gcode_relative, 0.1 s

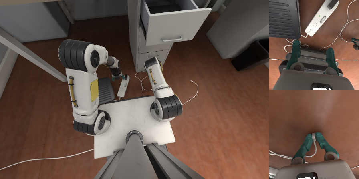R 375 -317 15, 0 1 -100, -72 -69 -1, 6. L 398 57 287, 0 0 -100, 0 -100 0, 72. Camera -1 -11 957, 38 -7 -92, -18 -98 0

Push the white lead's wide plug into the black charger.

T1 G91 G1 X0.0 Y-0.1 Z1.8 A0.0 B0.0 C0.0 S0.0
